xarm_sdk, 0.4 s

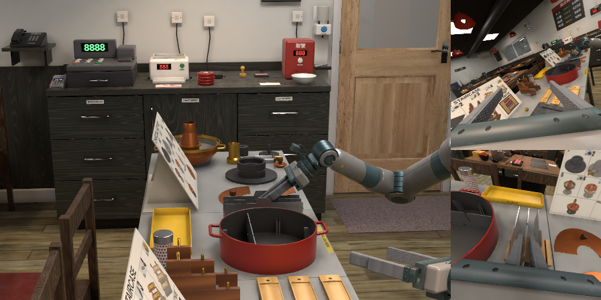R 709 -316 75, 76 21 -62, 27 -96 1, 17. L 360 443 266, 84 -53 -7, -53 -81 -24, 128. Base. Camera 398 1655 829, 21 -94 -28, -98 -21 0
right.set_servo_cartesian([708.8, -316.3, 74.5, 179.5, -51.7, 16.0])
right.set_gripper_position(114)
left.set_servo_cartesian([359.8, 443.3, 265.7, -106.2, -75.2, -106.6])
left.set_gripper_position(850)
base.move(0.0, 0.0, 0.0)

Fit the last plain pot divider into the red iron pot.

right.set_servo_cartesian([711.8, -315.2, 65.1, 179.5, -51.6, 16.0])
right.set_gripper_position(134)
left.set_servo_cartesian([359.7, 443.2, 265.8, -106.0, -75.2, -106.8])
base.move(-0.1, 0.1, 0.0)
